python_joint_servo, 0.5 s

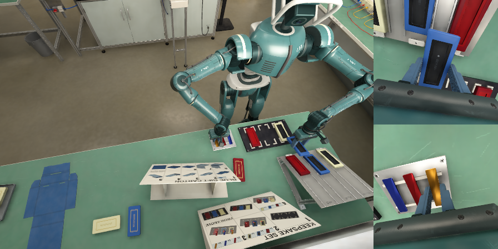R joints 84 73 -120 118 -111 60 -129, 330 -337 25, 0 -1 -100, 0 -100 1, 19. L joints 86 29 -105 101 68 -71 79, 481 89 102, 26 0 -97, 0 -100 0, 54. Torso joints 457. Base. Camera 690 -608 990, -46 10 -88, 21 98 1
right.servo_j([1.464, 1.282, -2.098, 2.058, -1.934, 1.046, -2.258])
right.gripper.move(0.019)
left.servo_j([1.501, 0.500, -1.833, 1.771, 1.182, -1.236, 1.375])
left.gripper.move(0.054)
torso.move(0.457)
base.move(0.000, 0.000, 0.000)

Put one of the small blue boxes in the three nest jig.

right.servo_j([1.469, 1.286, -2.096, 2.063, -1.932, 1.052, -2.260])
right.gripper.move(0.009)
left.servo_j([1.430, 0.330, -1.812, 1.819, 1.291, -1.320, 1.540])
left.gripper.move(0.043)
torso.move(0.455)
